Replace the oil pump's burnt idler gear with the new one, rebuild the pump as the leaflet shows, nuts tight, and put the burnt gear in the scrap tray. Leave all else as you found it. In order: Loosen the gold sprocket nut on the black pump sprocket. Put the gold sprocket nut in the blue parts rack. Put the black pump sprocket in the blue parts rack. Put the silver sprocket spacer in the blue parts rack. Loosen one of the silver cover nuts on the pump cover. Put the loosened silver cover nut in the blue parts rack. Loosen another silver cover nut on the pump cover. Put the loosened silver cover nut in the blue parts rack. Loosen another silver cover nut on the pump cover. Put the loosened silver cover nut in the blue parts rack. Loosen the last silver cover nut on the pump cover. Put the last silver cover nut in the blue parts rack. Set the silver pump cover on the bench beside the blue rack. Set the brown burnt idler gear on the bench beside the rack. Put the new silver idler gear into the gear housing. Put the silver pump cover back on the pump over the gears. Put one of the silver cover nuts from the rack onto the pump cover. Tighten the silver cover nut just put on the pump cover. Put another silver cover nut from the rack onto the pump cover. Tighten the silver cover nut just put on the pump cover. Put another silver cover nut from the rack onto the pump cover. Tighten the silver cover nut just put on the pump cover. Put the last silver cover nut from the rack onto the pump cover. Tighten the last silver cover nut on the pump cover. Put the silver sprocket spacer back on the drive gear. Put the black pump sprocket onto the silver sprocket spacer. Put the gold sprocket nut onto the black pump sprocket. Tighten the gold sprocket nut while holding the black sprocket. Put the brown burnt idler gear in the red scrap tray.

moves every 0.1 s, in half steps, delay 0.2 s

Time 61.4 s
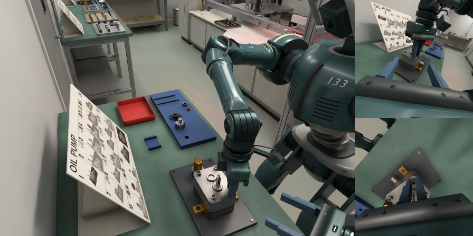C534 R533633359500600500504500400012e529564432 L553622337425514564565500576075e663586293

R501500502500382500500
R499500503501384502500
R499500503501386502500
R499500503501386502500
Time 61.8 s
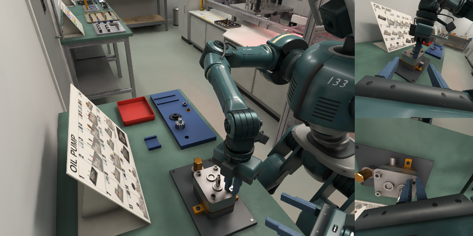C534 R534633359500600500581500441012e528568433 L553622337425514564565500576075e663586293

R499500503501384502500
R499500503501384502500
R499500503501386502500
R499500503501384502500
